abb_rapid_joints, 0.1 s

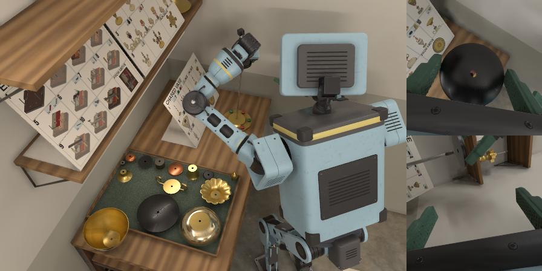R joints 63 26 -33 138 18 -34 -60, 477 -34 341, 62 70 34, -23 -25 94, 110. L joints 135 36 -63 103 80 -98 49, 551 140 393, 60 -18 -78, -29 -96 0, 87. Torso joints 366. Base. Camera -591 700 1274, 64 -21 -74, -32 -95 -1
T_ROB_R: MoveAbsJ [62.9,25.6,-32.6,138.1,17.7,-34.3,-59.7], vmax, fine, tool0;
T_ROB_R: g_MoveTo 109.6;
T_ROB_L: MoveAbsJ [135.4,35.5,-62.7,103.4,80.1,-97.8,49.5], vmax, fine, tool0;
T_ROB_L: g_MoveTo 86.8;
Set_torso [366.2];
Set_base [0.0,0.0,0.0];

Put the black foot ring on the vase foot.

T_ROB_L: MoveAbsJ [134.7,35.9,-62.9,104.3,79.6,-97.4,49.9], vmax, fine, tool0;
T_ROB_L: g_MoveTo 76.8;
